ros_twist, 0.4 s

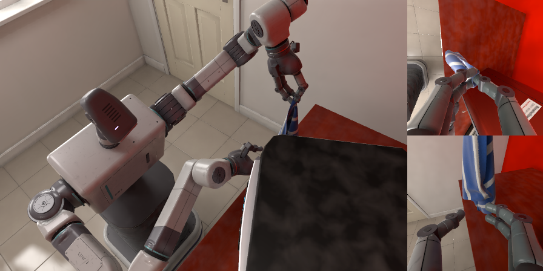R 502 303 1062, 21 87 -44, 97 -24 0, 36, tips 0 -27 145, 12 26 146, -12 26 146. L 525 400 1257, 42 7 -90, 91 0 42, 0, tips 0 4 146, 12 -5 147, -12 -6 148. Camera 763 -191 1868, -46 42 -78, 75 65 -9

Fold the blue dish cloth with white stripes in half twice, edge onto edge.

right_twist: {linear: {x: 0.000, y: 0.000, z: 0.000}, angular: {x: 0.00, y: 0.00, z: 0.00}}
right_gripper: {position: 0.036}
right_thumb: {thumb_x: 0.000, thumb_y: 0.000, thumb_z: 0.000}
right_index: {index_x: 0.000, index_y: 0.000, index_z: 0.000}
right_middle: {middle_x: 0.000, middle_y: 0.000, middle_z: 0.000}
left_twist: {linear: {x: 0.000, y: 0.000, z: 0.000}, angular: {x: 0.00, y: 0.00, z: 0.00}}
left_gripper: {position: 0.000}
left_thumb: {thumb_x: 0.000, thumb_y: 0.000, thumb_z: 0.000}
left_index: {index_x: 0.000, index_y: 0.000, index_z: 0.000}
left_middle: {middle_x: 0.000, middle_y: 0.000, middle_z: 0.000}
